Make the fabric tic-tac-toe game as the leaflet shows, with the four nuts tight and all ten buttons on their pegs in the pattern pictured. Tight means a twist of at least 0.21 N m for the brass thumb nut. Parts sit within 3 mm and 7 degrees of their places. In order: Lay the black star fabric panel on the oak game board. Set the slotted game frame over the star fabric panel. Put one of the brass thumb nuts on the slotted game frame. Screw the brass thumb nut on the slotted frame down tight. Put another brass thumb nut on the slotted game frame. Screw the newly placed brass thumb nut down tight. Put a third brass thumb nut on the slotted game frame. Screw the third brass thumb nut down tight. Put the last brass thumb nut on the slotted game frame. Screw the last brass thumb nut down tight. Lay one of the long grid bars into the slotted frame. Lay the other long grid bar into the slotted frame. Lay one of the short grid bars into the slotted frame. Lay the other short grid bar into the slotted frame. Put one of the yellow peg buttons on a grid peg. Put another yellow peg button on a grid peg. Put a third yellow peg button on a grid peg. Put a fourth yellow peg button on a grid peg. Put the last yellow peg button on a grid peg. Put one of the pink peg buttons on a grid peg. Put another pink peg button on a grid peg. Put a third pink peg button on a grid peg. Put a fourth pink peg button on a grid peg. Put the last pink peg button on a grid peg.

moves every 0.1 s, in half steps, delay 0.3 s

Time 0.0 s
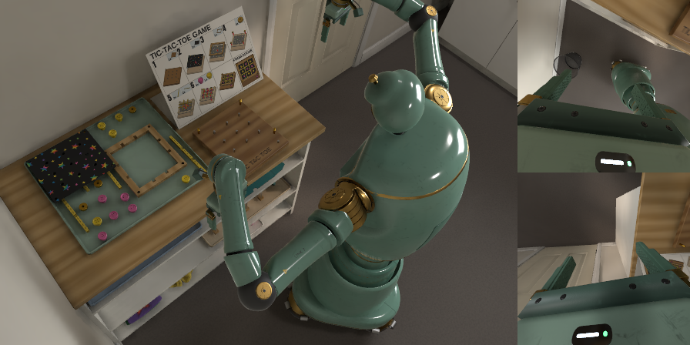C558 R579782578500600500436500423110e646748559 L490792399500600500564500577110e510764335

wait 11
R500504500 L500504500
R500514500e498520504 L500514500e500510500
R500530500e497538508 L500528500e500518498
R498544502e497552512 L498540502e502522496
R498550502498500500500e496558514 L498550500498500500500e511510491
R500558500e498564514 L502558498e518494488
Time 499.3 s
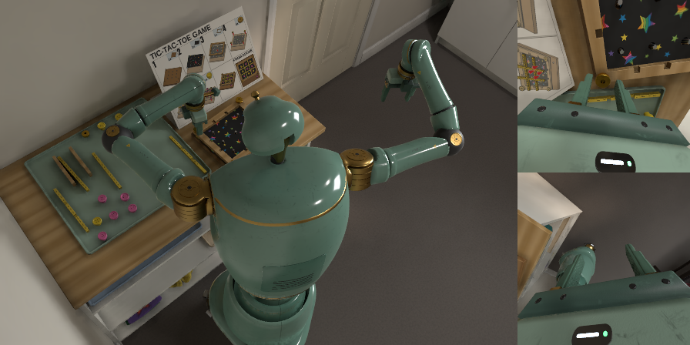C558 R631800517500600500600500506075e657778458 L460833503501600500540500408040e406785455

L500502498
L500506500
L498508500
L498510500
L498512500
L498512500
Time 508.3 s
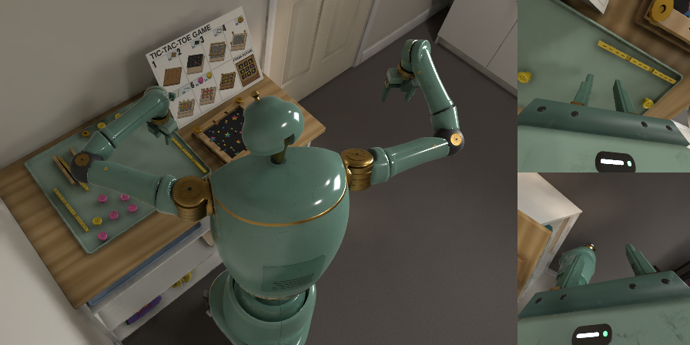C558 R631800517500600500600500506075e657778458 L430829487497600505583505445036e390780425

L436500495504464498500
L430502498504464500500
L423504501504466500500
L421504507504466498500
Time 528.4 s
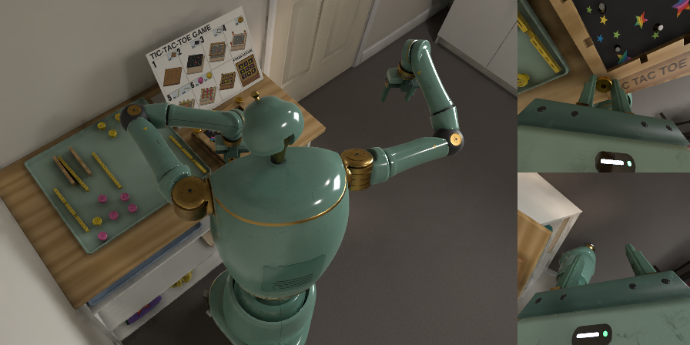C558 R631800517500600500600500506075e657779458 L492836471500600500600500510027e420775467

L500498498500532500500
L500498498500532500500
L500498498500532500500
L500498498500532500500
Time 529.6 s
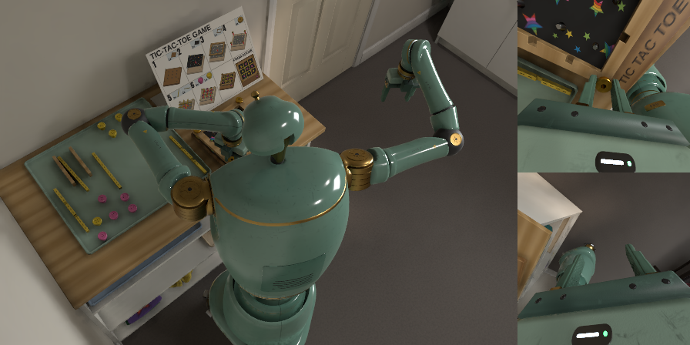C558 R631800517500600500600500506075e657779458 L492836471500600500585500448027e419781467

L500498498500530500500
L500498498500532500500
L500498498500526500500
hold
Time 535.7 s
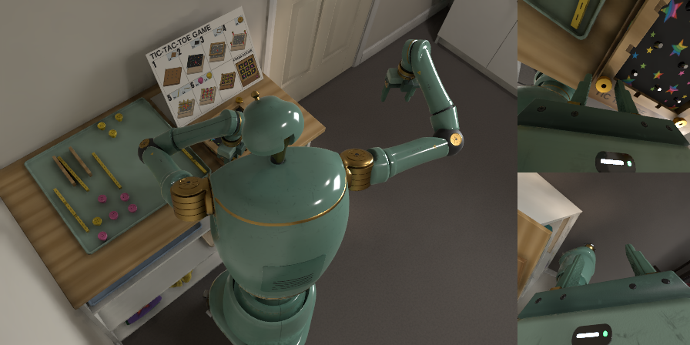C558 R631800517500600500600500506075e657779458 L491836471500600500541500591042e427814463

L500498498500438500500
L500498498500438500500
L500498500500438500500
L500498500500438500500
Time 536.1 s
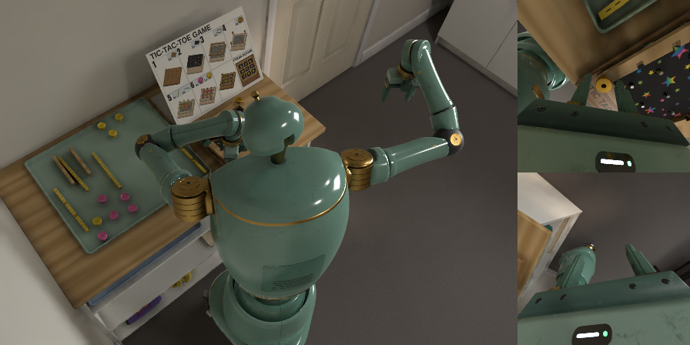C558 R631800517500600500600500506075e657779458 L491836471500600500496500600042e425810464

L500500500500436500500
L500500498500436500500
L500498498500438500500
L500498498500438500500
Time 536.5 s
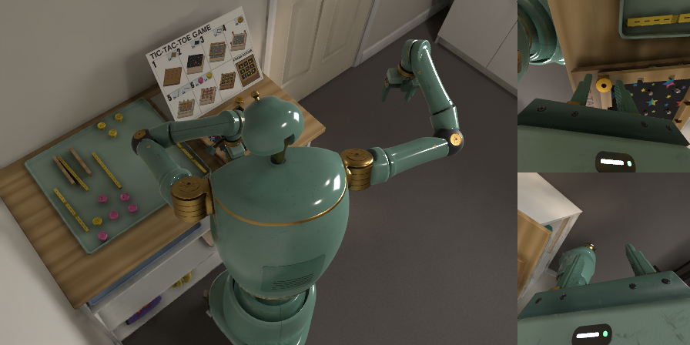C558 R631800517500600500600500506075e657779458 L491836471500600500451500587042e423804465

L500498500500438500500
L498498498500438500500
L498498498500438500500
L500500498500436500500
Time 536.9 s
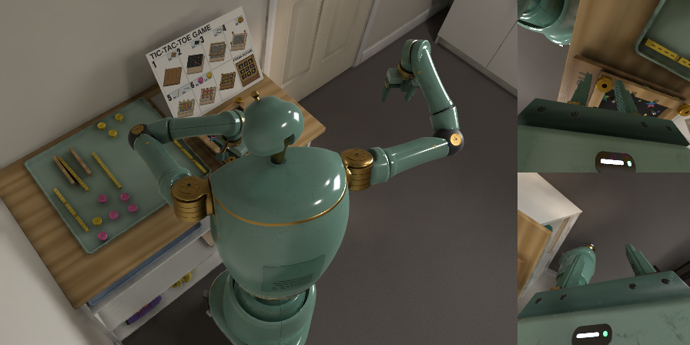C558 R631800517500600500600500506075e657779458 L491836471500600500417500556042e421799466

L500500500500436500500
L500498500500438500500
L500498498500438500500
L500500498500438500500
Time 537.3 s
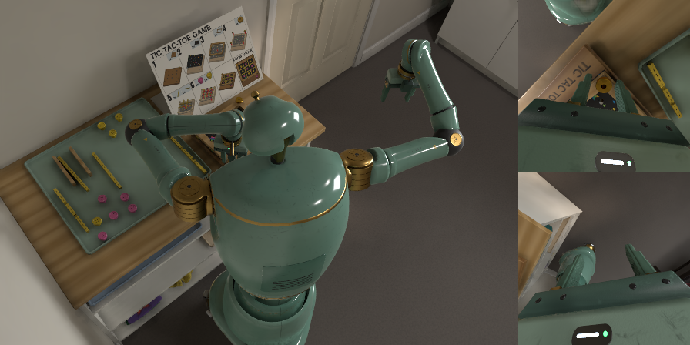C558 R631800517500600500600500506075e657779458 L491836471500600500401500513042e420793466

L500498500500438500500
L500498500500436500500
L500498500500436500500
L500500498500438500500
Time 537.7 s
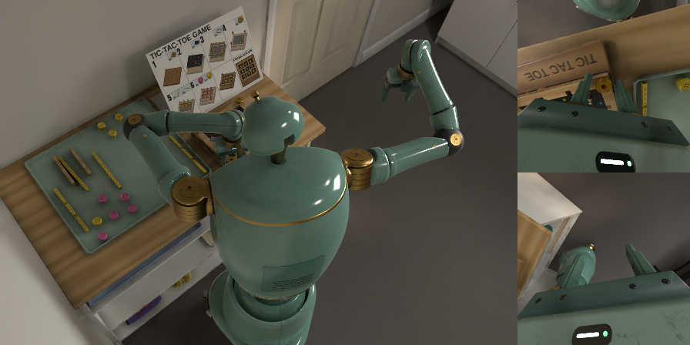C558 R631800517500600500600500506075e657779458 L491836471500600500405500468042e419787467

L498500498500438500500
L498498500500450500500
L500498500
L502500498500494500500
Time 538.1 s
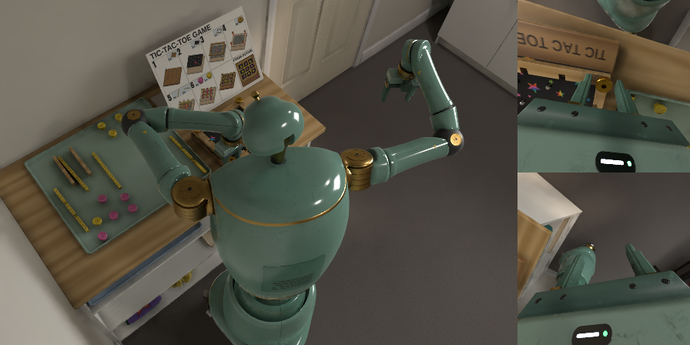C558 R631800517500600500600500506075e657779458 L491836471500600500430500428042e419781467

hold
L500498500
hold
hold
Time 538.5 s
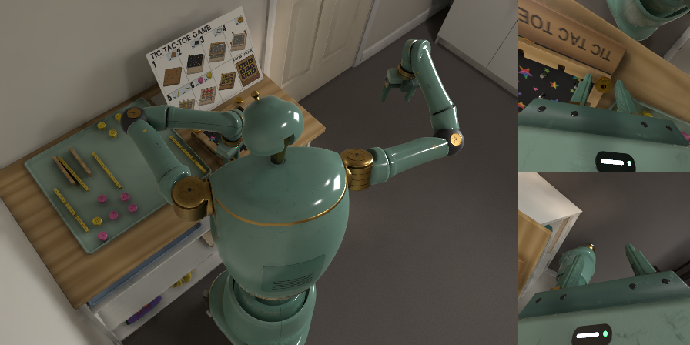C558 R631800517500600500600500506075e657779458 L491836471500600500443500418042e419779467

hold
L500500498500500500496
hold
L500500498500500500496
hold
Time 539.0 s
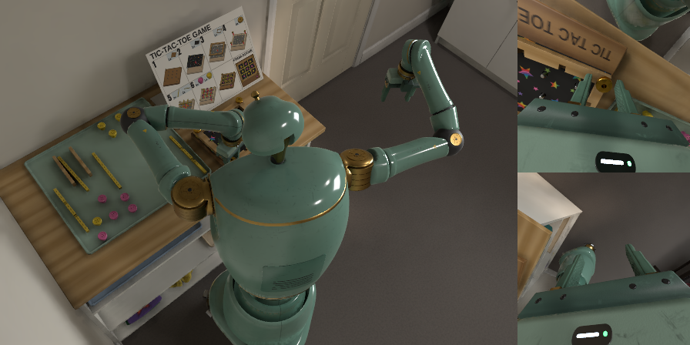C558 R631800517500600500600500506075e657779458 L491836471500600500443500418041e419779467

L498498500500500500496
hold
L500498500500500500496
hold
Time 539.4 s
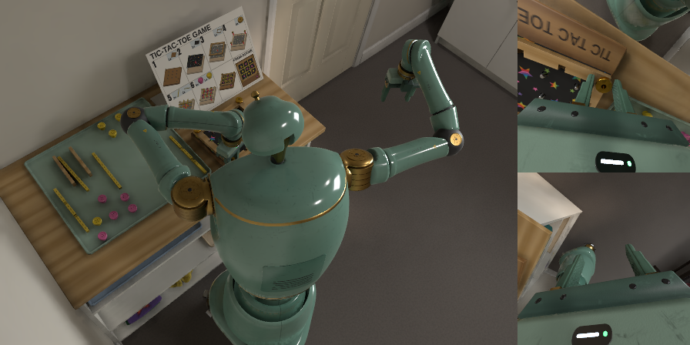C558 R631800517500600500600500506075e657779458 L491836471500600500443500418030e419779467

L500500498500500500496
hold
hold
hold
hold
hold
hold
hold
hold
L500498500
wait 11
L500498500500518500500
L500498500500550500500
L500498498502574500500
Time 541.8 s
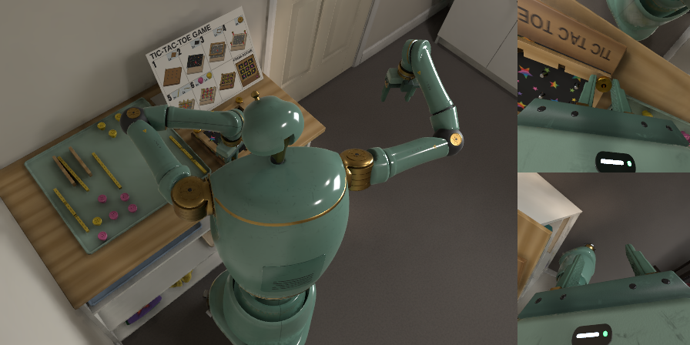C558 R631800517500600500600500506075e657779458 L491836471500600500443500418027e419779467

L502498498502582500500
L502498498500582500500
L502498498500580498500
L500500500500580498500
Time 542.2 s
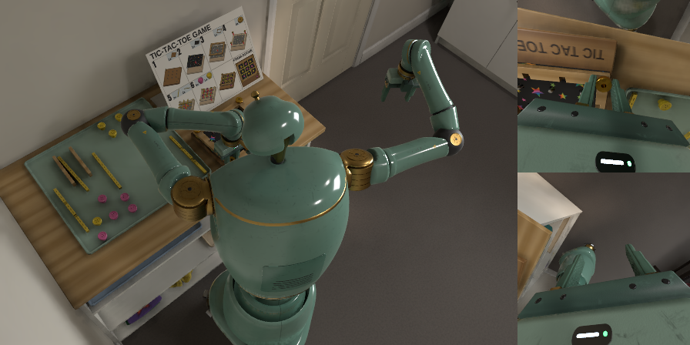C558 R631800517500600500600500506075e657779458 L491836471500600500416500445027e419781467

L500500500500582500500
L500500500500582500500
L500498500500582500500
L500498498500582500500
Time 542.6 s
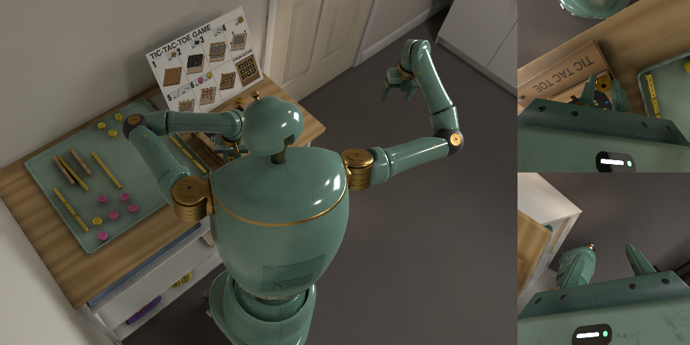C558 R631800517500600500600500506075e657779458 L491836471500600500400500501027e419787466

L500498498500582500500
L500498498500580498500
L500498498500580498500
L500498498500582500500
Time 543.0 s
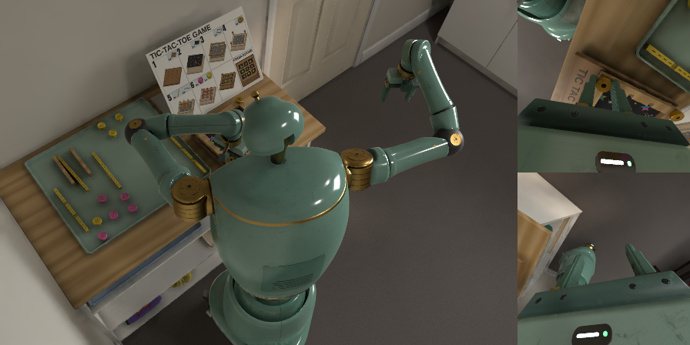C558 R631800517500600500600500506075e657779458 L491836471500600500419500558027e420792466

L500498498500582500500
L500498498500582500500
L500498498500582500500
L500498498500582500500
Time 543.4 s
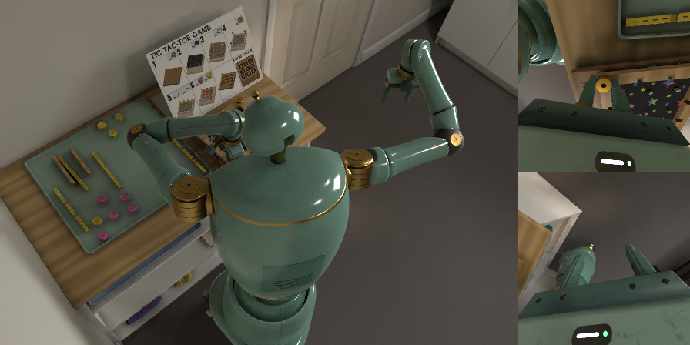C558 R631800517500600500600500506075e657779458 L491836471500600500465500594027e421798466

L500498500500580500500
L502498500500580500500
L502498500500564500500
L502498500500532498500
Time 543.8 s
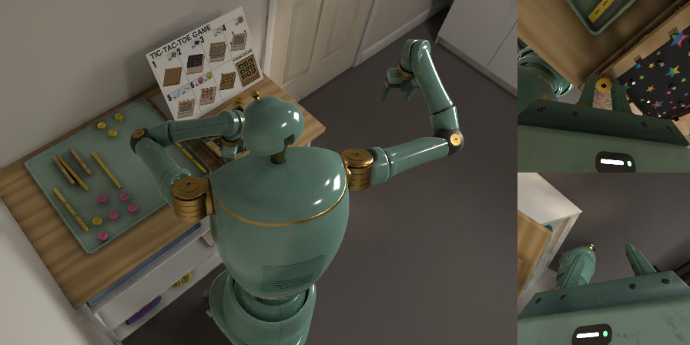C558 R631800517500600500600500506075e657779458 L491836471500600500524500597027e422803465

hold
hold
L500500500500500500515
hold
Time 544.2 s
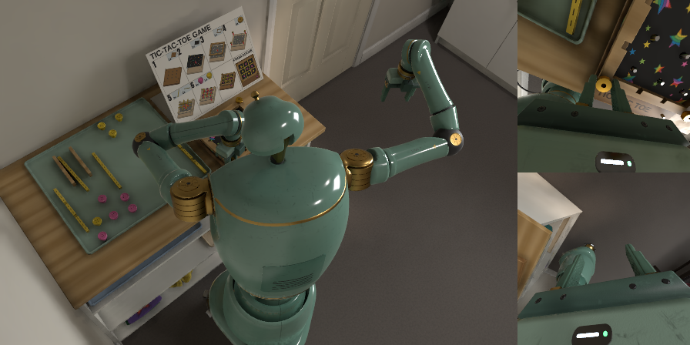C558 R631800517500600500600500506075e657779458 L491836471500600500557500582027e423807464

hold
L500498498
hold
hold
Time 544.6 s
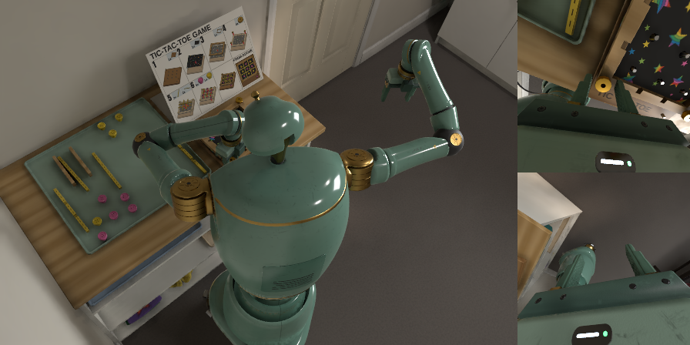C558 R632800517500600500600500506075e657779458 L491836471500600500558500582042e423807464

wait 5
L500500498500486500500
L500500498500462500500
L500498500500444500500
L500498500500436500500
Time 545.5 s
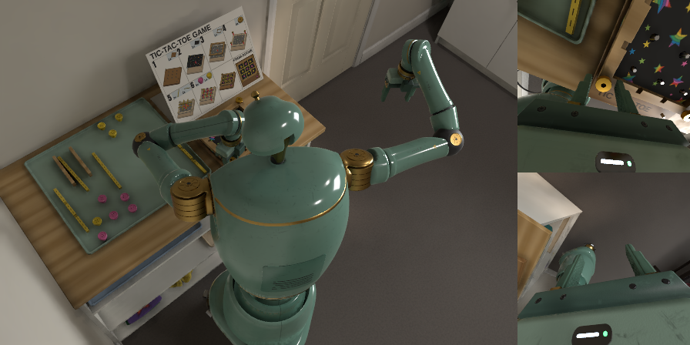C558 R631800517500600500600500506075e657779458 L491836471500600500557500582042e423807464

L500500500500436500500
L500500500500438500500
L500498500500438500500
L500498498500436500500
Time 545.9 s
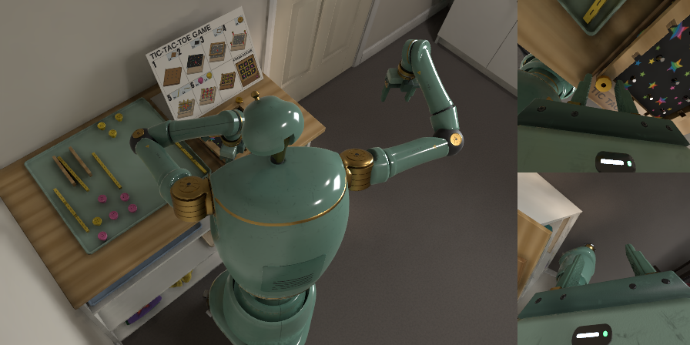C558 R631800517500600500600500506075e657779458 L491836471500600500519500598042e422803465

L500498498500436500500
L500498498500438500500
L500498498500438500500
L500498500500438500500
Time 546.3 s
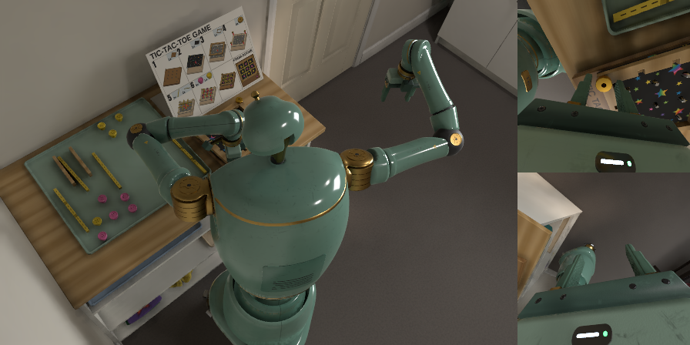C558 R631800517500600500600500506075e657779458 L491836471500600500473500596042e421797466

L500500500500438500500
L500500498500436500500
L500498498500436500500
L500498500500438500500
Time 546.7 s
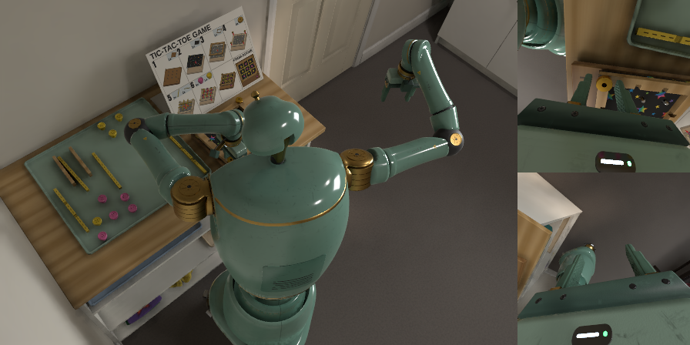C558 R631800517500600500600500506075e657779458 L491836471500600499433500574042e420792466

L500500500500438500500
L500498500500436500500
L498498498500436500500
L498498498500438500500
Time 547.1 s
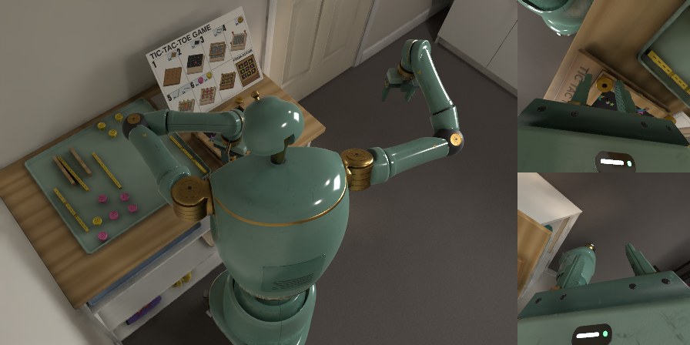C558 R631800517500600500600500506075e657779458 L491836471500600500407500536042e419786466

L500498498500438500500
L500500500500438500500
L500500500500438500500
L500498500500436500500
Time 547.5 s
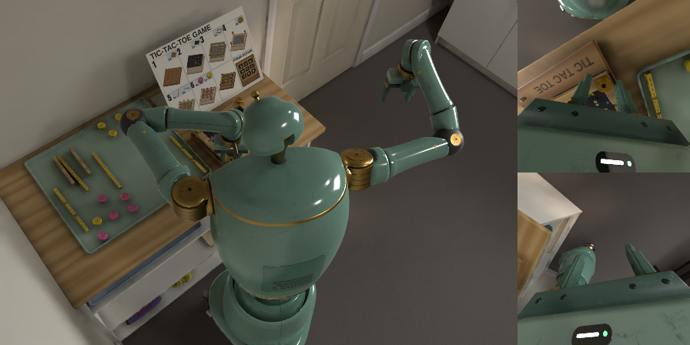C558 R631800517500600500600500506075e657779458 L491836471500600500400500490042e419781466

L500498498500436500500
L500498498500438500500
L500500500500438500500
L500500500500452500500
